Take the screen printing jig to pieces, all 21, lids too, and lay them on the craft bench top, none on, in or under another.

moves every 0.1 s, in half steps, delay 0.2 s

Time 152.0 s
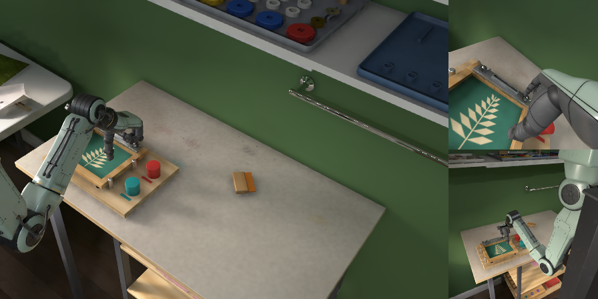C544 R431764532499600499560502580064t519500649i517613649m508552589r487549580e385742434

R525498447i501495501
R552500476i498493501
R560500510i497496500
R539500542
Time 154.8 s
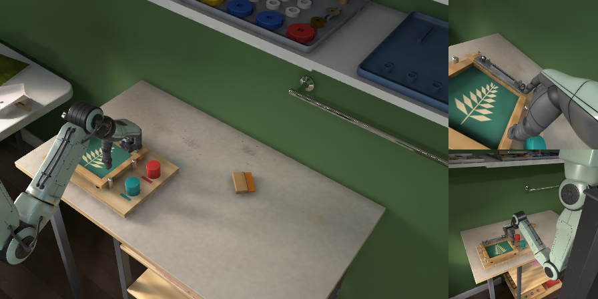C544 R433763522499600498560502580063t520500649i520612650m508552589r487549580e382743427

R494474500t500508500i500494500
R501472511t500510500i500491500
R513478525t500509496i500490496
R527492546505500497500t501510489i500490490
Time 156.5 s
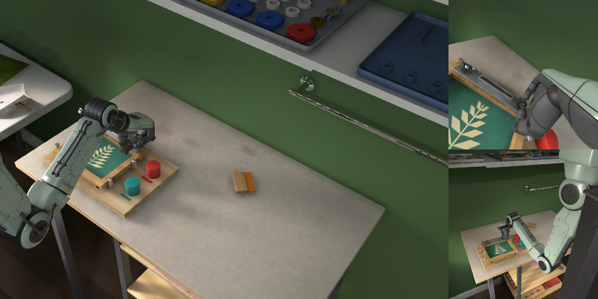C544 R441769538502600503560497580014t522532629i523579630m508552589r487549580e388741437

Rt500504500r500500501
R500502500t500504500i501495500
Rt500503500i500495500
Rt500503500i500495500
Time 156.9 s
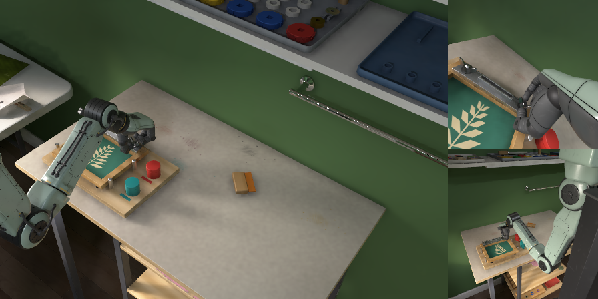C544 R441770538502600503560497580009t522535629i524574630m508552589r487548580e387741437

Rt500503500i501495500m500500501
Rt500499499i500499499r500500499
Rt500501498i500497498m500500497r500500497
Rt500503498r500500496
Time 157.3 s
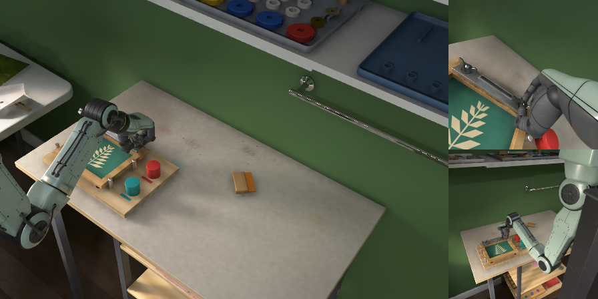C544 R441770538502600503560497580004t523538629i524570631m508552589r487548580e387741437

Rt500503499m500500496r500500496
R501492498t500501500m500500496r500500496
R501484498m500500496
R500476500i500498499r500501498
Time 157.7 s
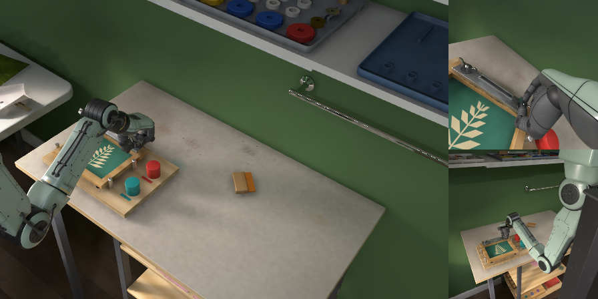C544 R441770538502600503560497580003t522538628i524569630m508552586r487548576e387741437

R500474500
R501484498
R500494500
hold
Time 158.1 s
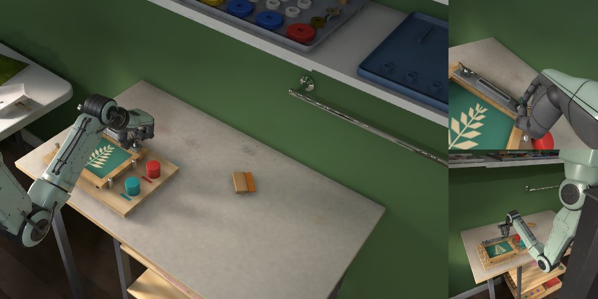C544 R441765538502600503560497580004t522538628i524569630m508552582r487549573e388741438

Rt500502500
R501500503
R502498520
R503498543t500503499i500497499
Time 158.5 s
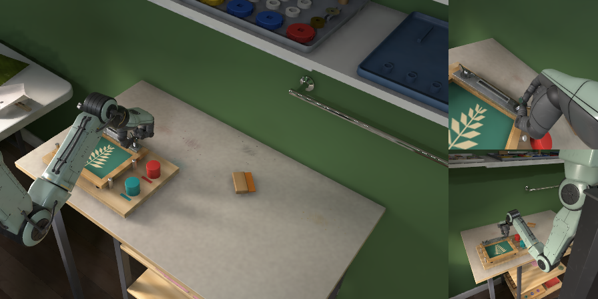C544 R441765538502600503560497580004t522538628i524569630m508552582r487549573e388741438

R507504569m500501499r500500499
R512510588
R510516595t500503499m500500498r500501499
R510520595t501504499i501496499m500500498r500501498
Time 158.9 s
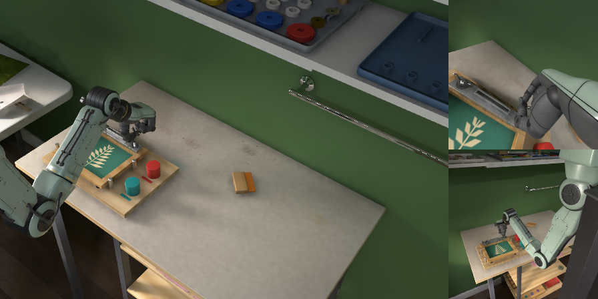C544 R442765547502600502560497580003t522538629i524569630m508553582r487549573e391739446

R510524593i501496498m500500497r500501498
R508528593t500504498i501495498m500501497r500501497
R508532588t500505498
R506534582m500501498r500501498
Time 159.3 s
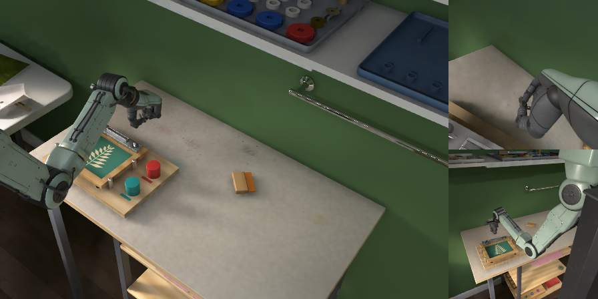C544 R444769568502600501560498580003t523539629i525569631m508553579r486551570e396732463

R503538570
R502540561
R503538545
R502532526
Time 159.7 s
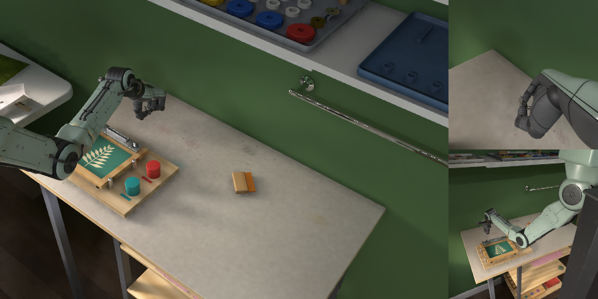C544 R446777586502600501560498580003t523539628i525568631m508554576r486552568e400722477

R503524511
R502516501
R503508499
hold
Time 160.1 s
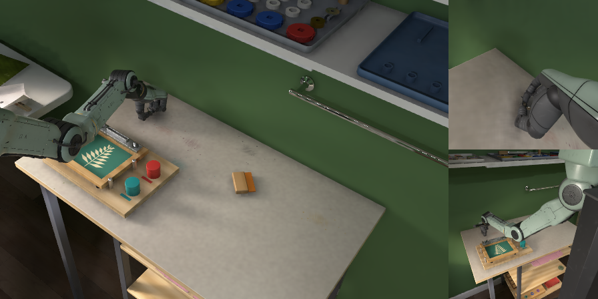C544 R446785593502600502560497580003t522539628i525568631m508554576r486552568e402716485

hold
Rt500503499i500496499
R501500498t500501500i500499500
Rt500499500i500501500
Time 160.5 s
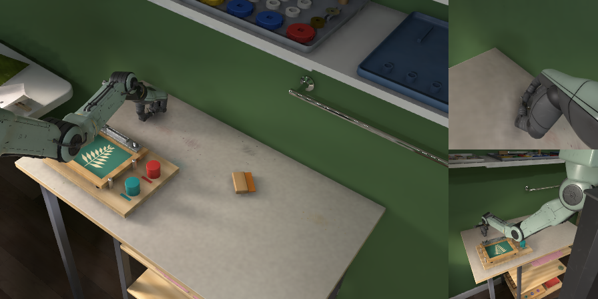C544 R446785593502600503560496580003t522539628i525568630m508554576r486552568e402716485

R502500501
Rt500499500i500501500
R502496501t500499500i500501500
R501482498t500497500i500503500
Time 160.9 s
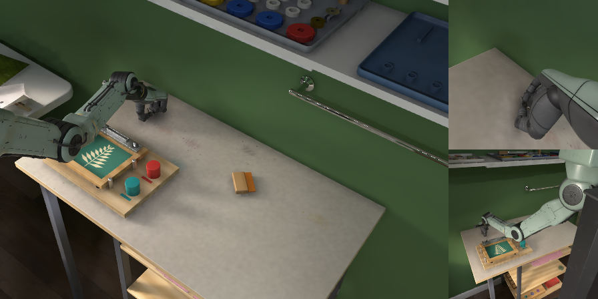C544 R446785593502600503560497580006t522537629i524570631m508554576r486552568e402716485

R501468498t500494500i499509500m500499504r500499503
R500464500t500495500m500500507r500499506
R498468499t500498500m500500507r500499506
R498482499t500502500m500500507r500499506
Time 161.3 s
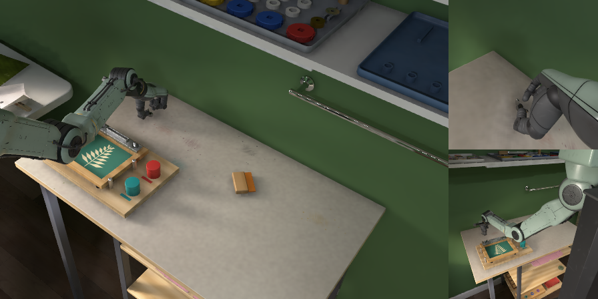C544 R447780593502600503560496580013t522533629i524576631m508554579r487551569e402717484

R500494500m500499506r500498505
Rm500499505r500498505
hold
R499498497t500498500i499502500
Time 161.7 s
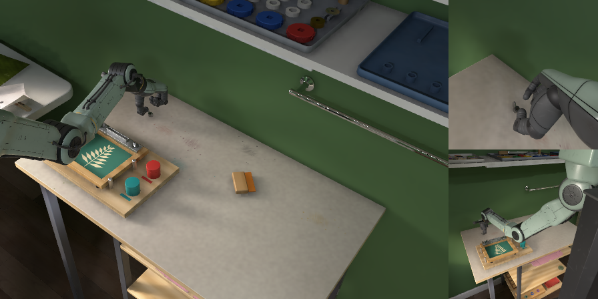C544 R446777593502600503560497580014t522533629i523579631m508553588r487549577e401717483

R492480491t500495500i499505500
R484462484t500491502i499508500
R469450471t499490502i498510501
R457446457497500501500t496490508i498510507
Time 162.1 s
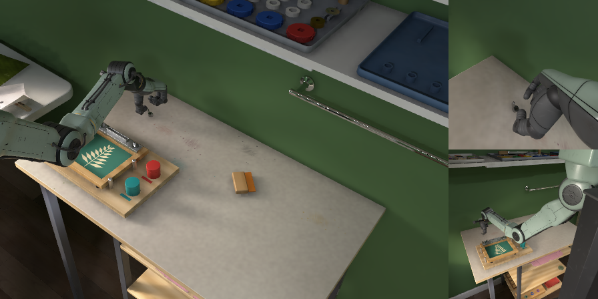C544 R445774592502600503560496580019t522530629i523583631m508553589r487548580e401718482

R445448447t496490512i498507511
R438450443t498490515i498510516
R435456440495500503500t504492511i500505511
R433460439t503497505i500504505
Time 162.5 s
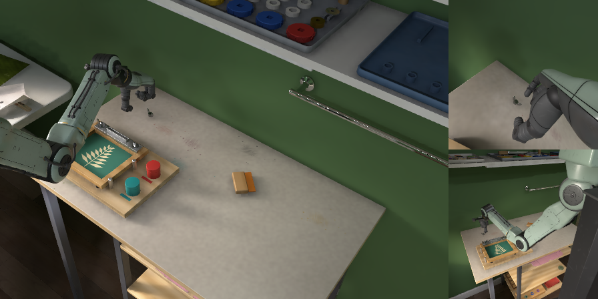C544 R435762582502600503560496580039t518516640i520595641m508553589r487548580e396725475

R434466435495500503500i500502501
R433472433t499500501
R433480433495500503500t499498500
R434490435495500503500t498498500
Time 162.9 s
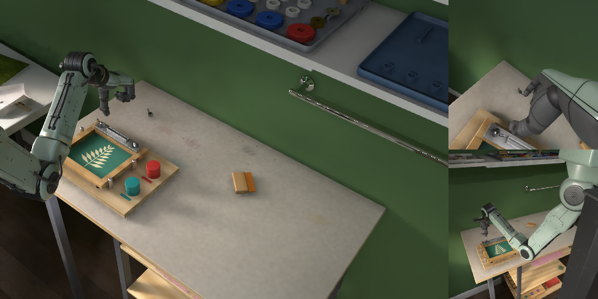C544 R421754568501600501561498580047t521512648i519602650m508553589r487548580e389732465

R452508453495498503500t499499500
R471528472
R489530488
R497522497
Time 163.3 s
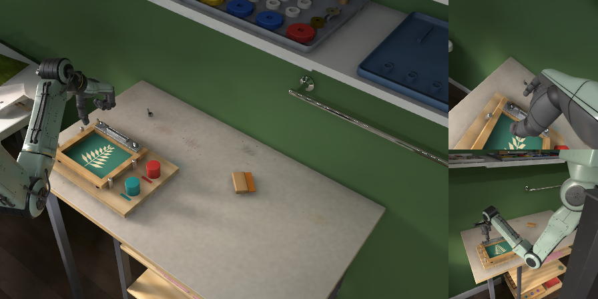C544 R408753555500600499560500580049t519510649i519603650m508553589r487548580e384736455

R500512500499500502500
hold
R500502500
hold
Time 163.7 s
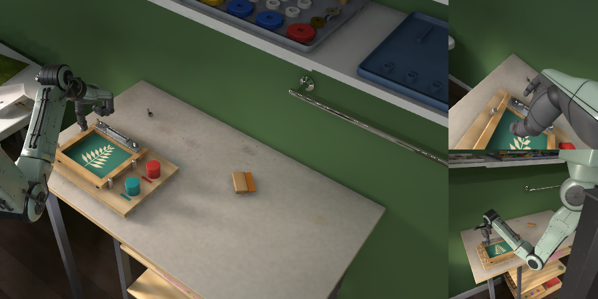C544 R408758554499600499560502580049t520510649i519603650m508553589r487548580e383738452

hold
R498514499
R496528501
R489532507
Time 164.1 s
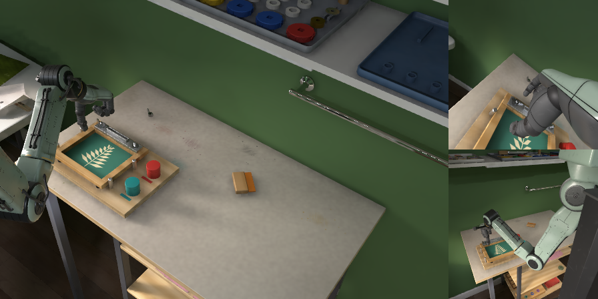C544 R408758555499600499560501580049t520510649i519603650m508553589r487548580e383738452

R479526512
R463516503
R452506487
R468500463
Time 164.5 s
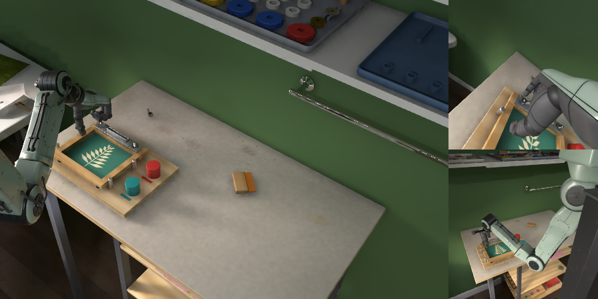C544 R404764556499600498560502580049t520510649i519603650m508553589r487548580e382738451

R494498446
R529500455i500495501
R555502478
R555502513i498497500
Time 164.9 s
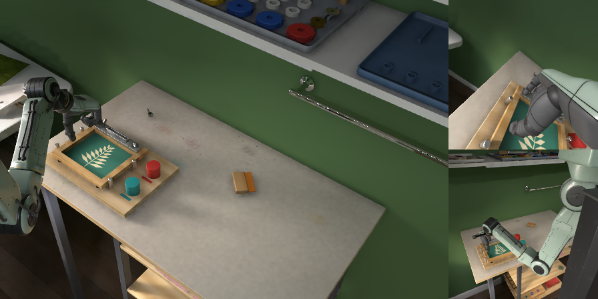C544 R399764548499600499560501580051t520510649i521606650m508553589r487548580e380740444

R535500542i498501499
R500500554i498504499
R465500545i499505500
R446498510i500505500
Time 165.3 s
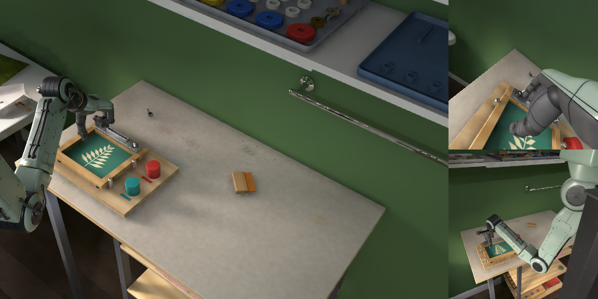C544 R407765554499600498560502580047t520509649i518599650m508553589r487548580e382739448

R449496475
R476498450i502499500
R510500442
R541500465i501494500
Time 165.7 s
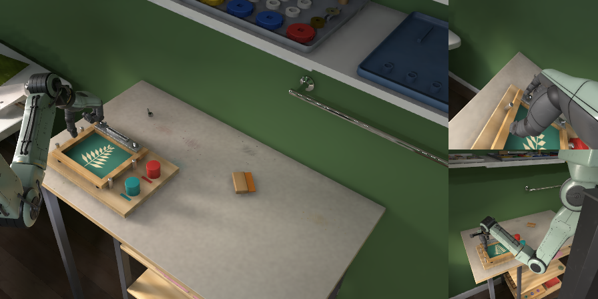C544 R398764551499600499560501580052t520510649i519608650m508553589r487548580e380740445

R558500495i499494500
R547500530
R523500553i498502500
R485500554i499505500
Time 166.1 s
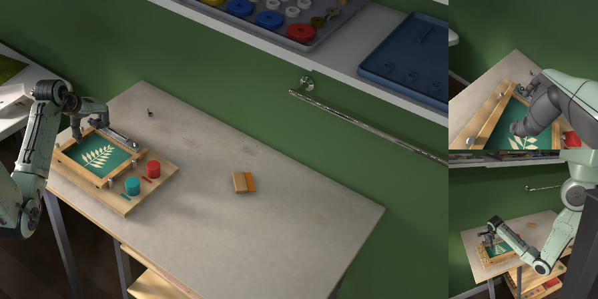C544 R406764547499600499559501580047t519510649i521598650m508553589r487548580e381740442

R456500534i500505500
R447500496i501504500
R456498461
R490498446i501498501
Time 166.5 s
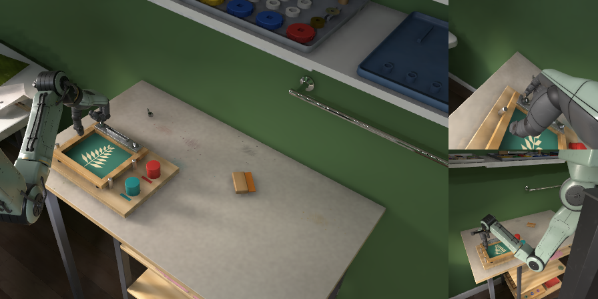C544 R402764556499600498560502580050t520510649i518604650m508553589r487548580e381738450

R525498449i501495501
R549500478i499494501
R558502510i498496500
R537502541
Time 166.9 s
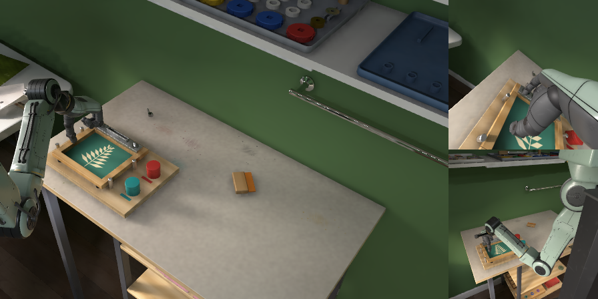C544 R403764546499600499559501580048t519510649i521601651m508553589r487548580e381740442

R508500555i498503499
R471500545i499505499
R445500520i500504499
R449498484i501503500
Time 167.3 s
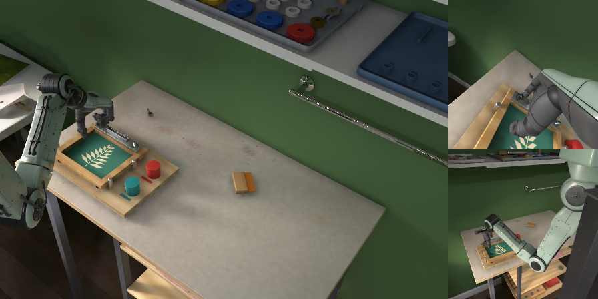C544 R406764554499600498560502580048t520510649i518600650m508553589r487548580e382739448

R468496456
R504496447i501496501
R537498457i501494501
R555500492i500494500
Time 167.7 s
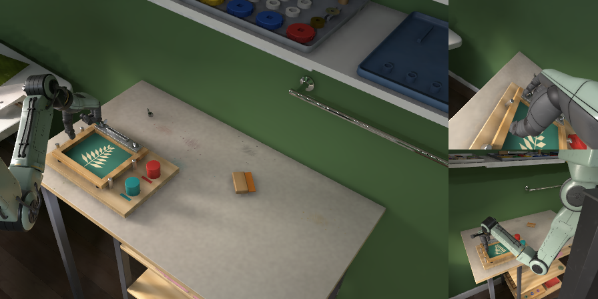C544 R398764550499600499560501580052t520510649i519608650m508553589r487548580e380739446

R554498528i499498500
R526498550i498501500
R491500554i498504500
R460500533i499505500
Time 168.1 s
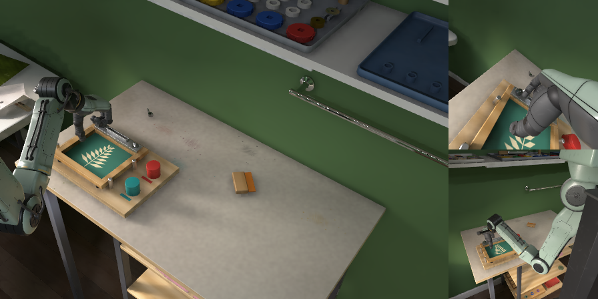C544 R407763550499600499560502580046t520510649i520597650m508553589r487548580e382740444

R442498503i501504499
R453500468
R480500445i502498500
R519502454i501499501
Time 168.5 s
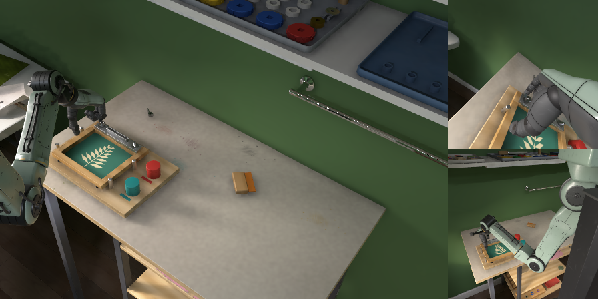C544 R399763554499600498560502580051t520510649i518606649m508553589r487548580e381738450

R546502475
R536502492i500499500
R511502499
hold
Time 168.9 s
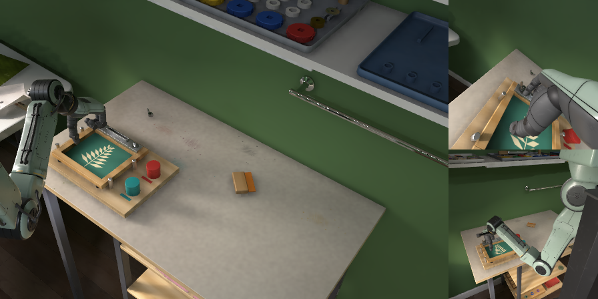C544 R404763546499600499560501580049t520510649i520603650m508553589r487548580e381741441

hold
hold
hold
R504500501
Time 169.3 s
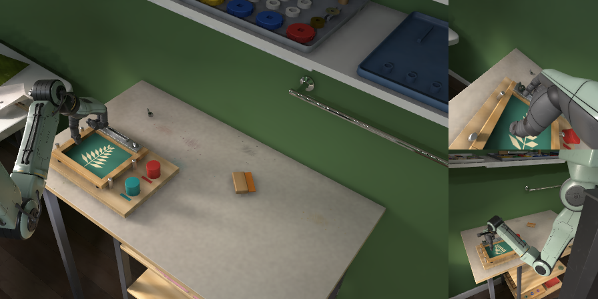C544 R404764545499600499560502580049t520510649i520603650m508553589r487548580e381741441

hold
hold
R500500500
hold
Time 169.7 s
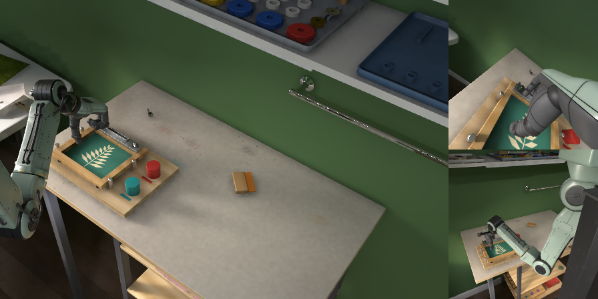C544 R404764546499600499560502580049t520510649i520603650m508553589r487548580e381741441

hold
R496486499t500503497i500495494
R494474500t500507490i500492488
R501474511t502511483i502491484
R511480524t502509484i502492487
